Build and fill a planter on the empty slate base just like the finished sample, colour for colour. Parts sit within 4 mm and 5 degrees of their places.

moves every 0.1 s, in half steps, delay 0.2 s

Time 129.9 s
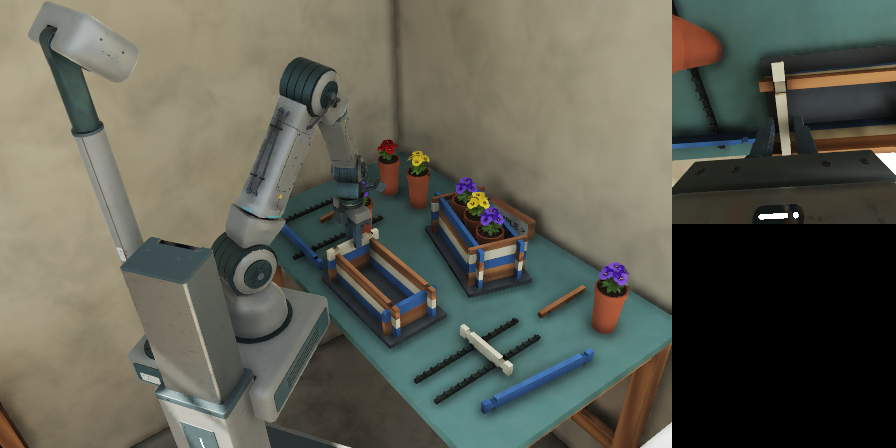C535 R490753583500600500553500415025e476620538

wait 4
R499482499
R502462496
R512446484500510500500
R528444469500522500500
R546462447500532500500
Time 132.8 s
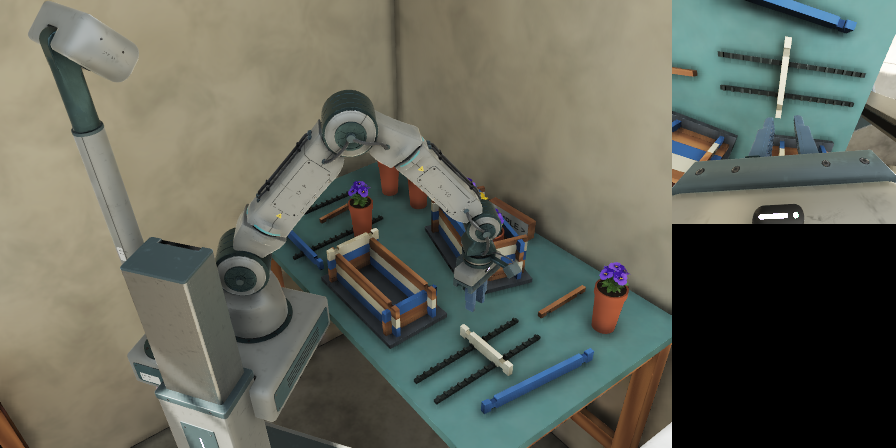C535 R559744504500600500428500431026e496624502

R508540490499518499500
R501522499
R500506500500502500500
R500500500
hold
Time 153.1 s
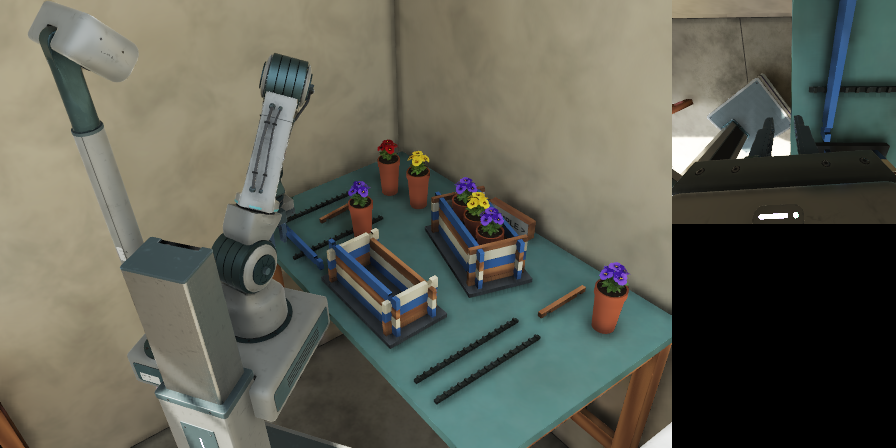C535 R437754591500600500580500560026e463621552

B537499464
R501500499 B526499475
hold
R496498496
hold
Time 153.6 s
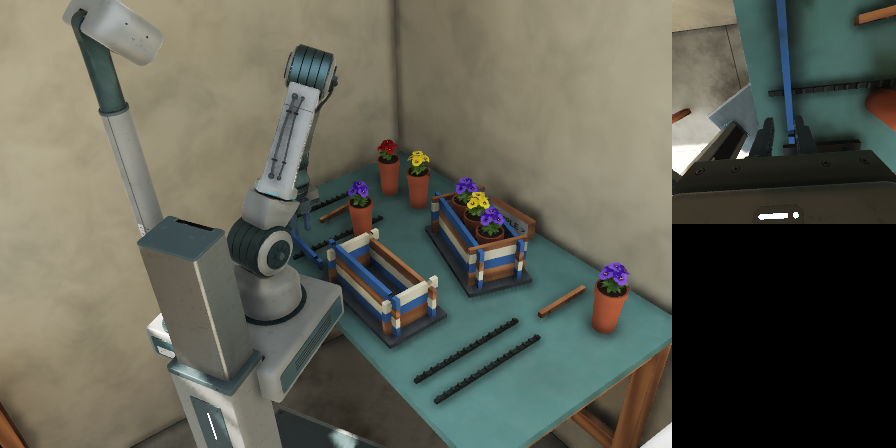C535 R454755603499600499586501552026e476621561

hold
hold
hold
R503526500
R506554503
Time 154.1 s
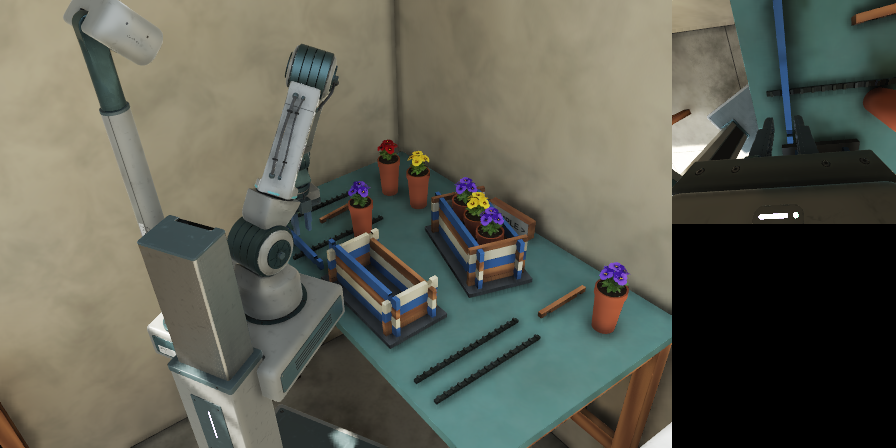C535 R454754603500600500586501552026e476621561

R506568503
R506564503501498499500
R504552499
R501538499
R500522500
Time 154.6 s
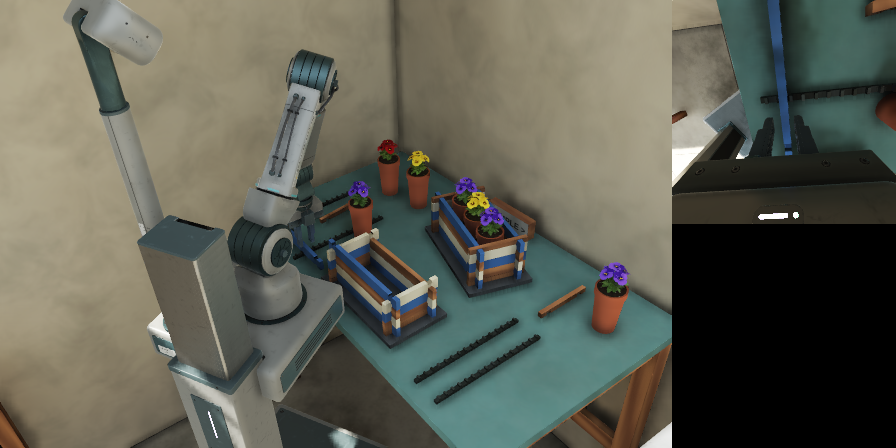C535 R455767604500600500585500552026e474629572

R500512500
hold
R500502500
hold
R500500500500500500480
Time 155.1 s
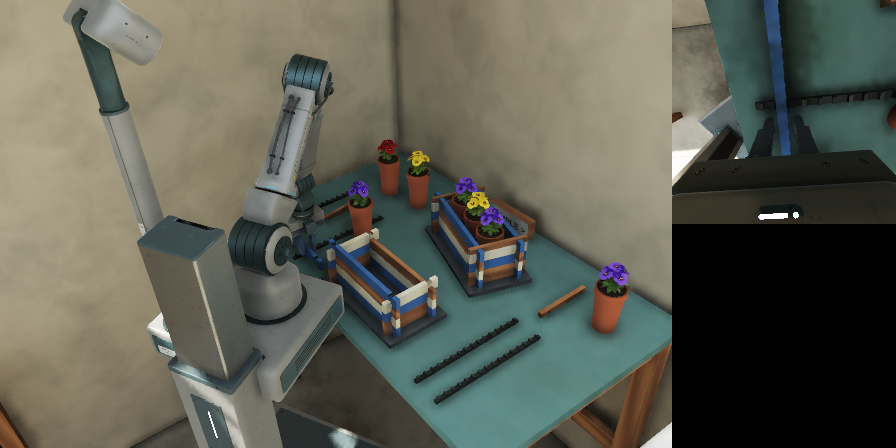C535 R455773604500600500585500552026e472632577

hold
hold
hold
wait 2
R500476500
R500450500
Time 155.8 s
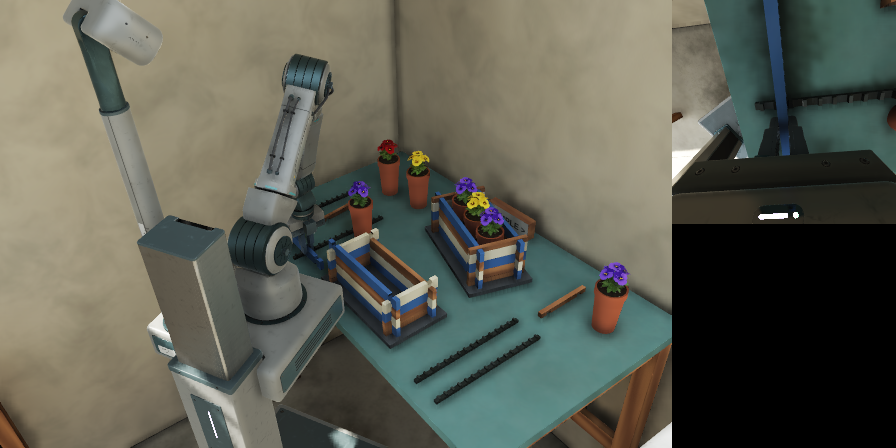C535 R455773604500600500585500552011e472632577

R500424500
R503410500
R509400495
R519398485
R541410468e508452396
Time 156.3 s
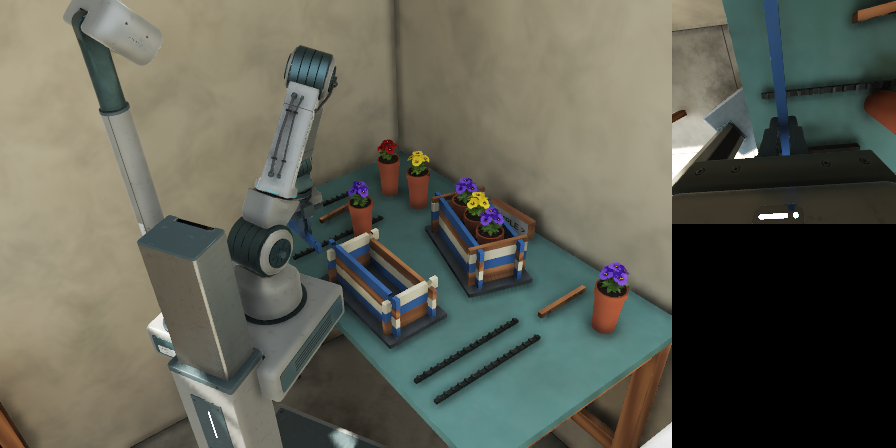C535 R455756604500600500585499552011e475623565

R563432451e508460396
R581456437
R587476432
R588490430
R590498429
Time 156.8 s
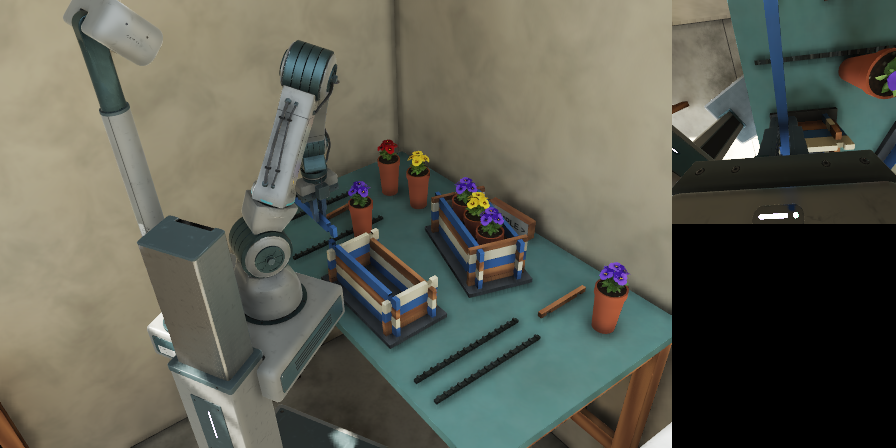C535 R470738592500600500585500552011e476612539

R590500429
R590498429
R591498431
R591500431501500499500e519504447
R590500429e524508446
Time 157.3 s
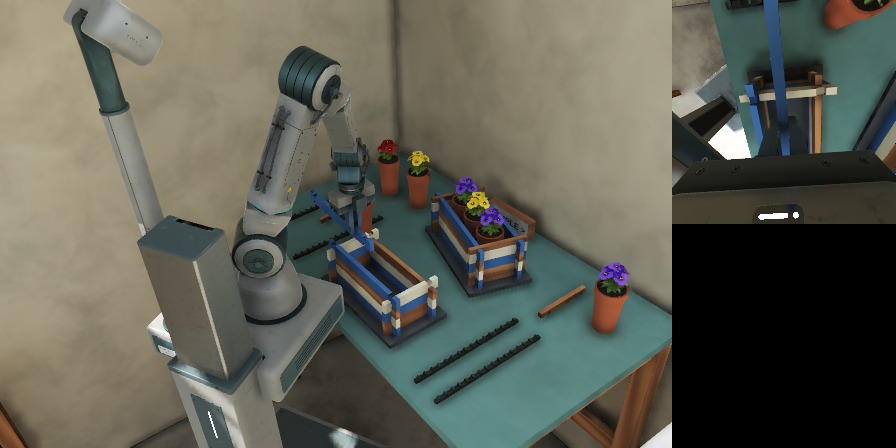C535 R494737574500600500585500552011e478609523

R590500429e522510447
R588500430
R587502432
R573512441
R557524456
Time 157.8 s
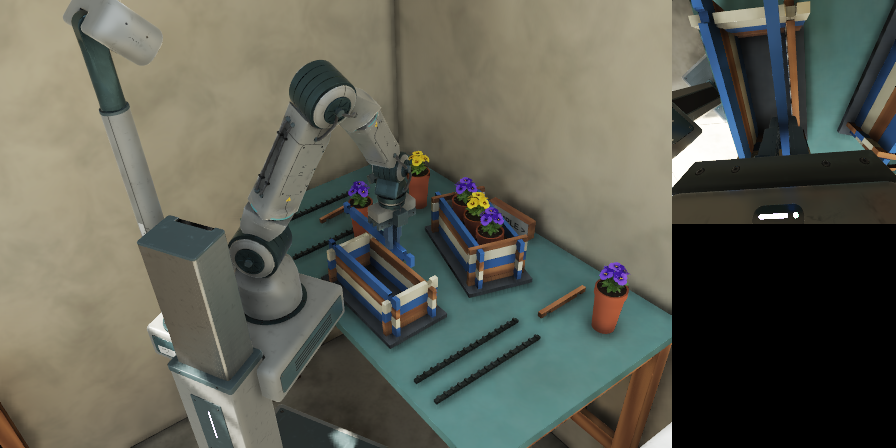C535 R517737555500600500585500552011e484611509

R532530476
R509528492
R500516500
hold
hold
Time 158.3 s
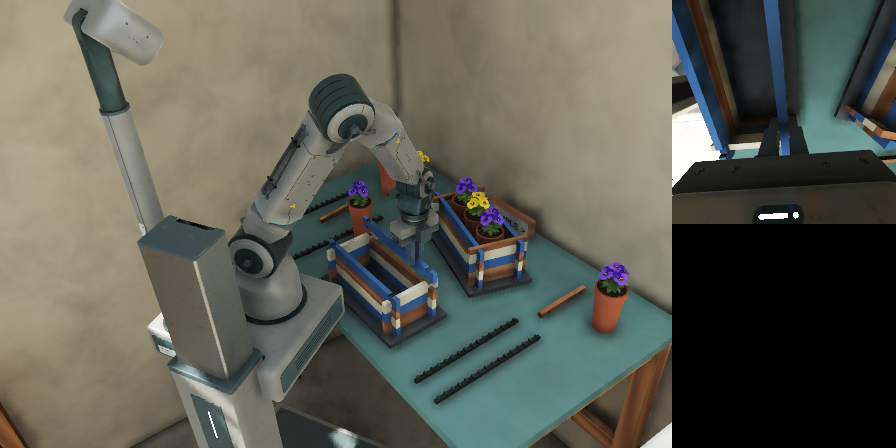C535 R527743547500600500585500552011e492616503

hold
R499504501
R499508501
R499516501
R499520501
R499520501
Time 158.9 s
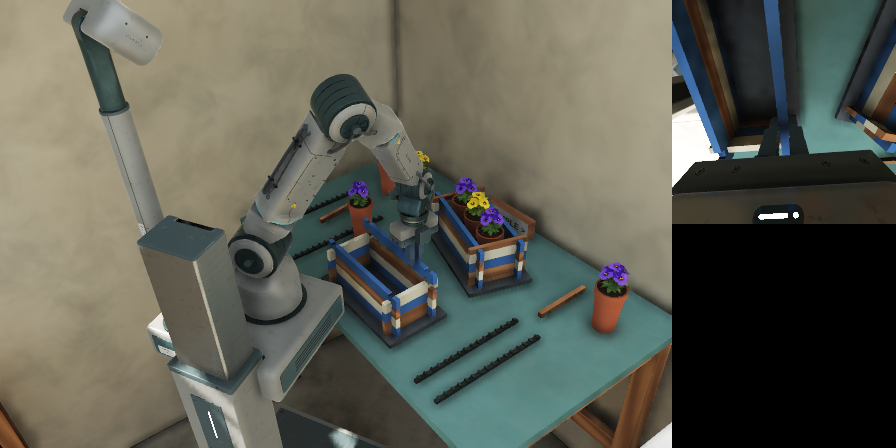C535 R527744547500600500585500552011e493617504

R500516500
R499514499
R500514500
R500510500
hold
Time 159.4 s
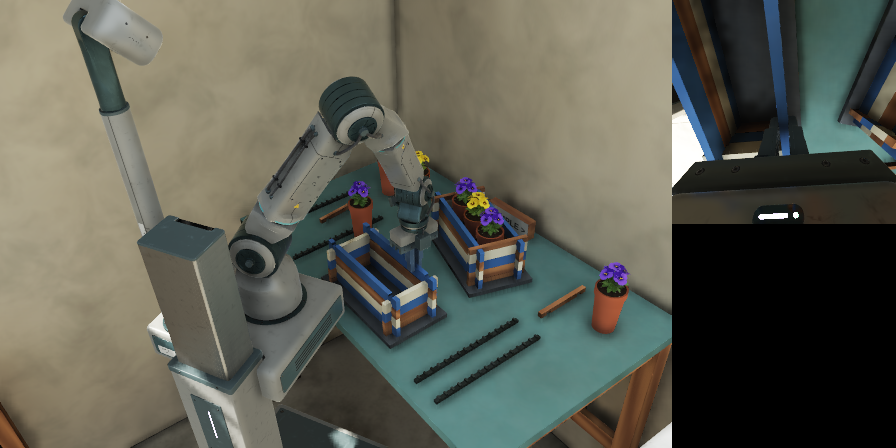C535 R527749547500600500585500552011e496619506

hold
R501500501
hold
hold
hold
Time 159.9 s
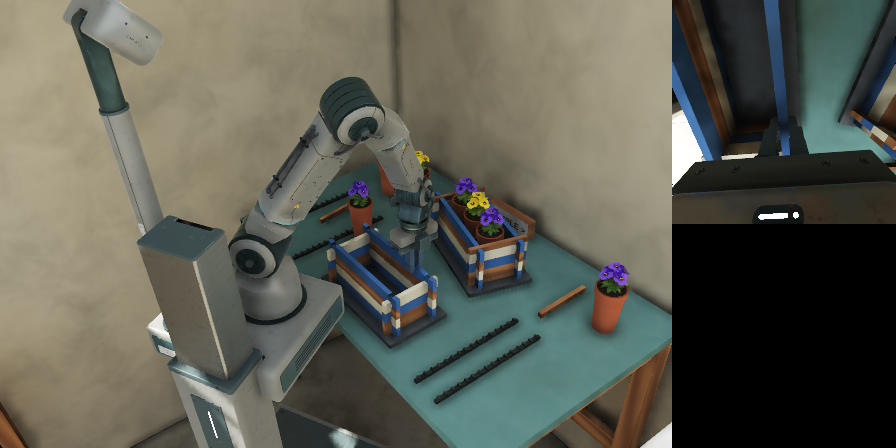C535 R527749547500600500585500553011e496619506

R500502500500500500514
R500502500500500500513
hold
hold
hold
hold
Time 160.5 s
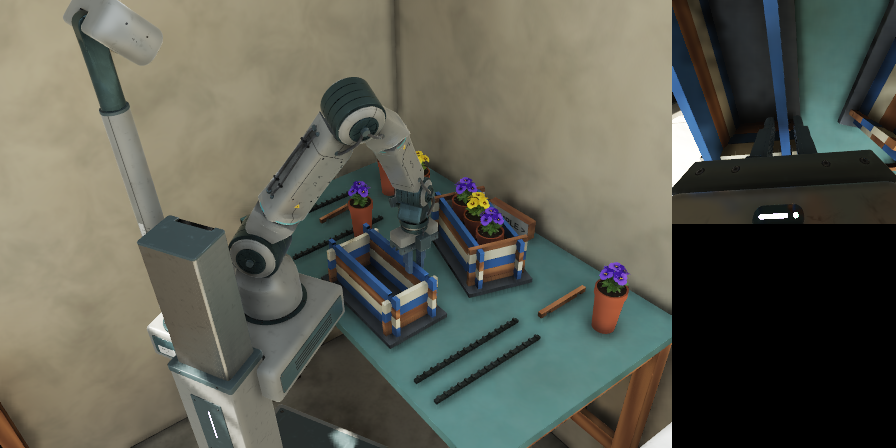C535 R527749547500600500585500553024e497619506

R500482500500502500500
R504466499500506500500
R524458497500516500500
R548464494500528500500
R571478492500534500500
R583492490500538500500
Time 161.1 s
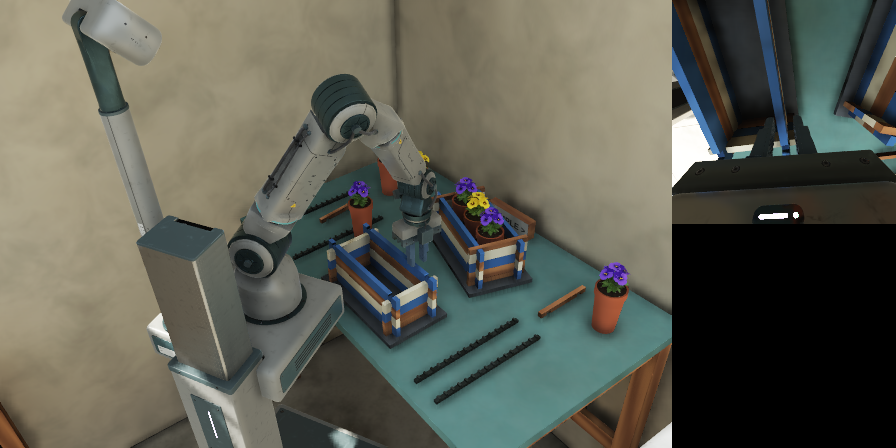C535 R531742547500600500589500545024e493617505

R588500490500538500500
R590502491500538500500
R588500490500538500500
R588500490500538500500
R588502490499538499500e542538502
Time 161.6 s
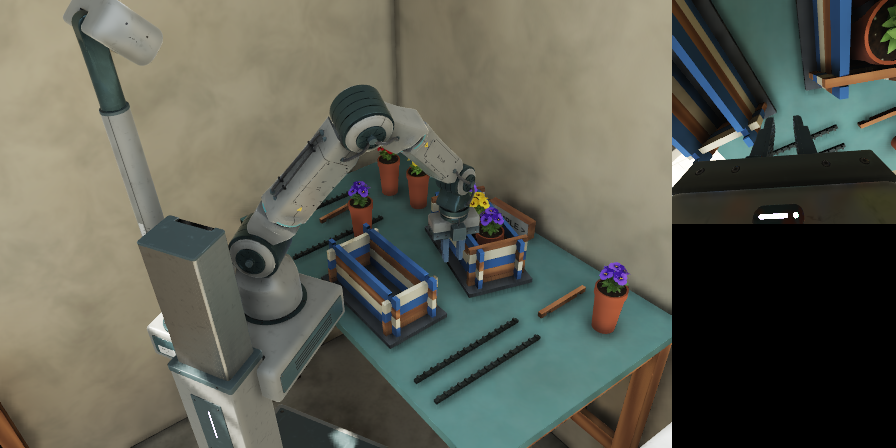C535 R552741545500600500599500513024e500622504

R588502490499538499500
R588500487500538500500
R588500490500538500505
R588502490499538499500
R588502490499538499500
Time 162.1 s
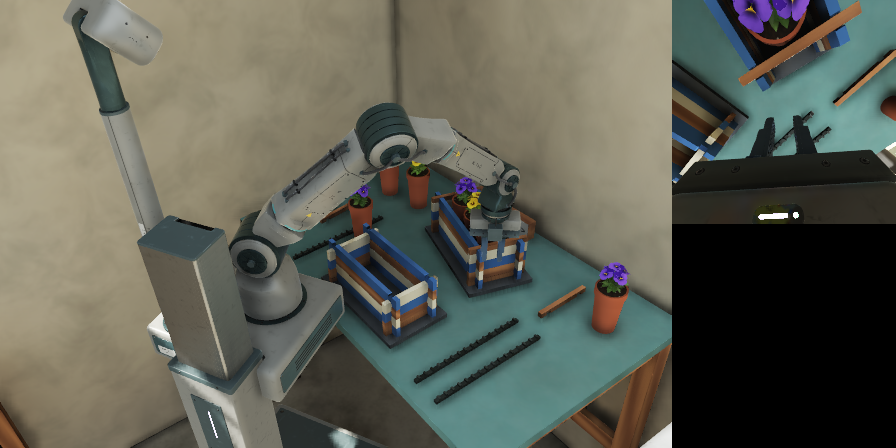C535 R576740542499600500598501478024e511632505

R587504491500538500497
R587508491500538500500
R587518491499538499500
R585526490499538499500
R578538491499538499500
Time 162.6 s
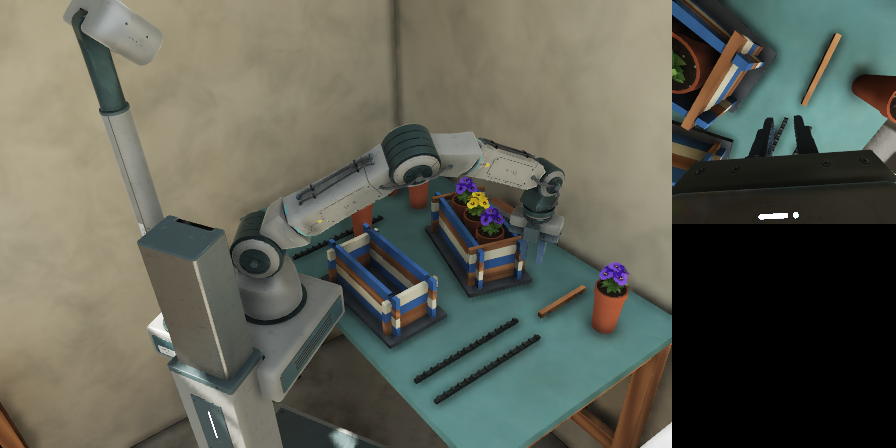C535 R599742540499600500584501446026e522647510

R568550492500538497500
R550558495500534497500
R531560496499530499500
R516550496499524499500
R506536500501516499500
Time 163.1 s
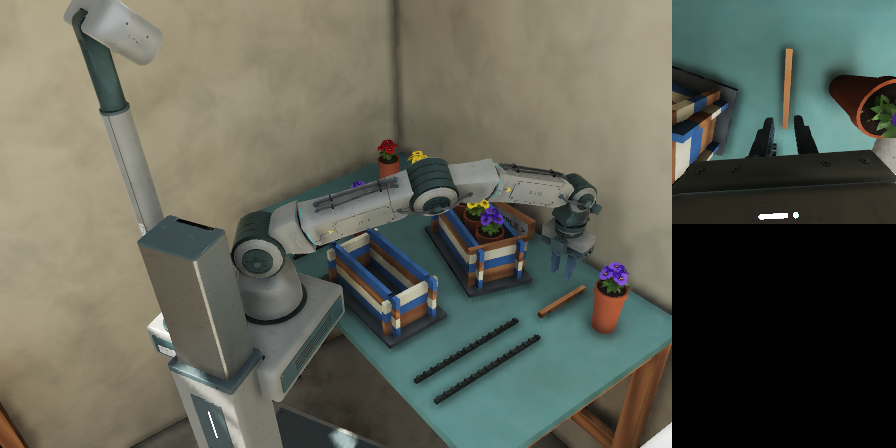C535 R616753538500600500562500421026e533670517

R503516500501508499500
hold
hold
hold
R497526500
R497552500
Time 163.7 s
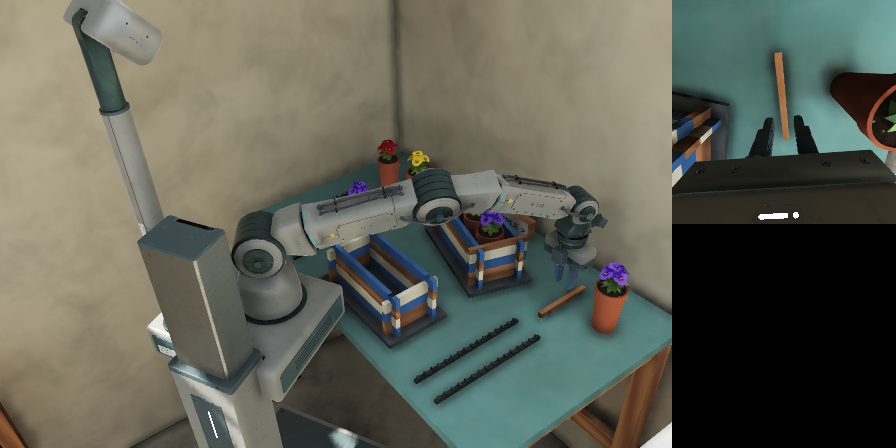C535 R617760537500600500553500416026e535677518

R496568501
R497560500
R497548500
R500536500
R500522500
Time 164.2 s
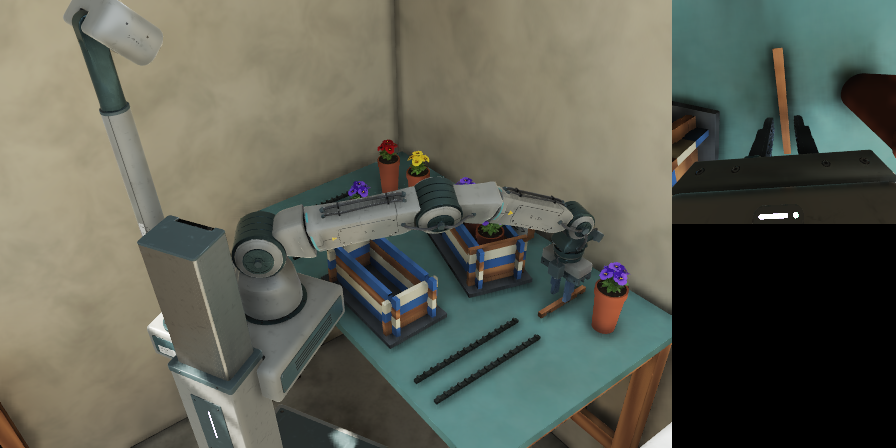C535 R617772537500600500554500416026e536684519

R500514500
hold
hold
hold
R500500500500500500480
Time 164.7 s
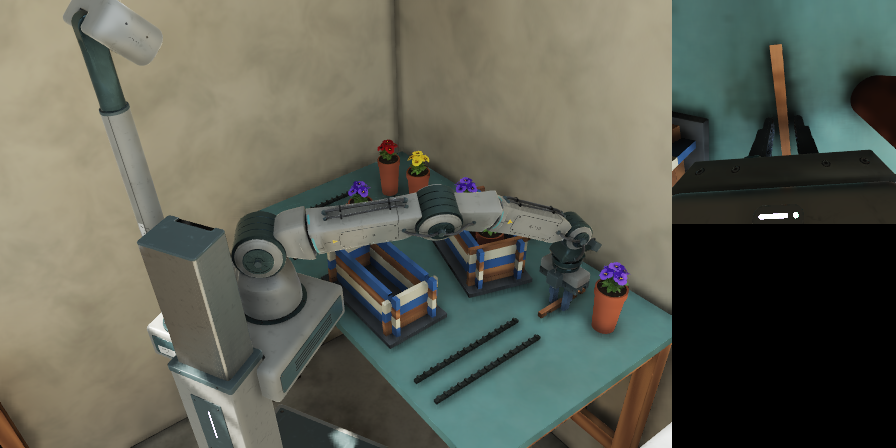C535 R617777537500600500554500416026e536688519

R500500500
hold
hold
hold
hold
R499476499
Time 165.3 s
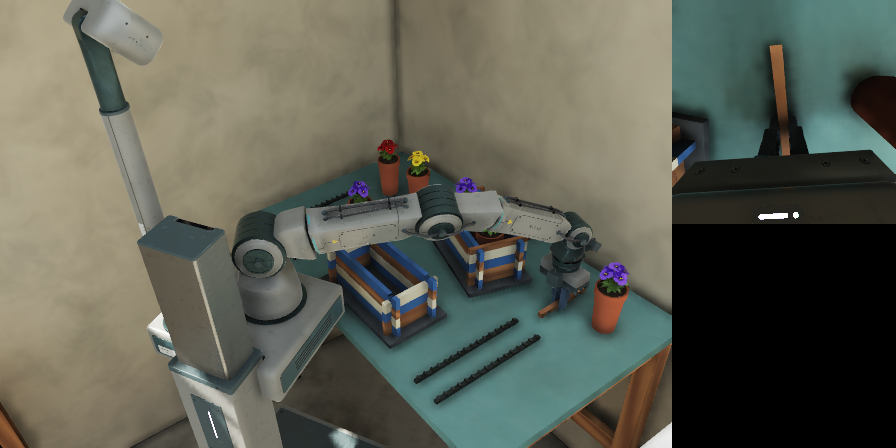C535 R617777537500600500554500416011e536688519

R497450500e495460488
R490424498e491434484
R479412498e484414482
R462404497e473392479
R444404495e464384473
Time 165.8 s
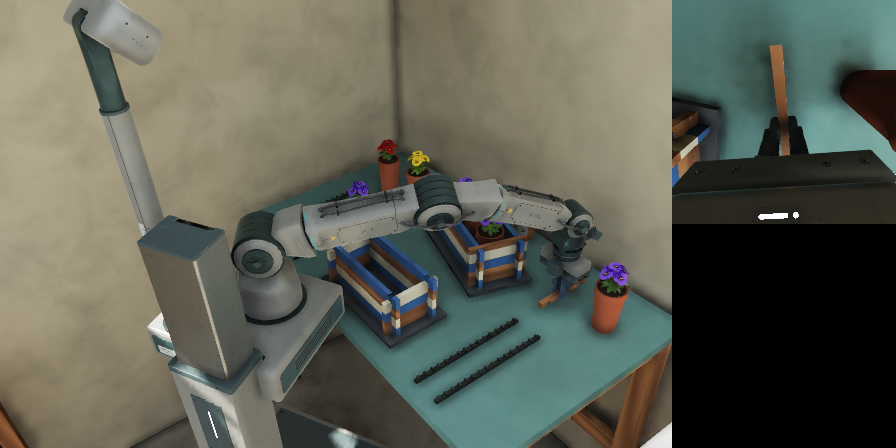C535 R615766537500600500554500416011e535680517

R427414491
R413426490
R401442490
R396452490
R390464489500502503500
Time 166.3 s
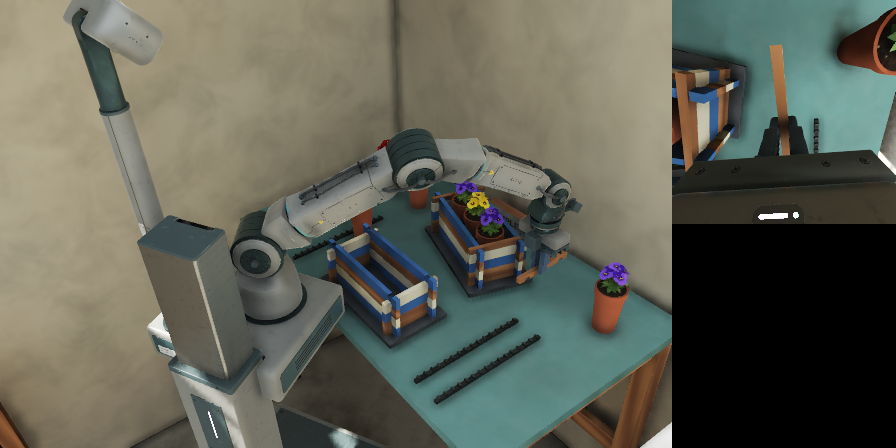C535 R598744535501600500554500416011e524650511

R387474489
R387482489
R386486488
R384490489
R384494489
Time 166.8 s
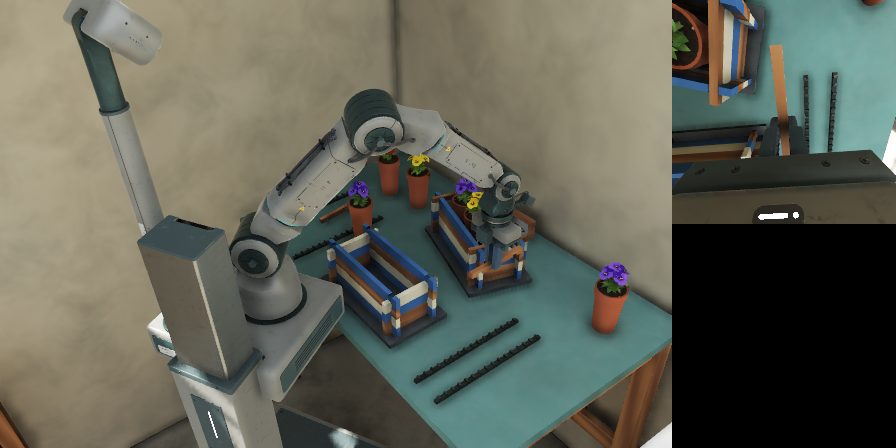C535 R566737532500600500553500415011e502623507

R384498489e431454495
R386500488
R386500488
R390500489
R406510491
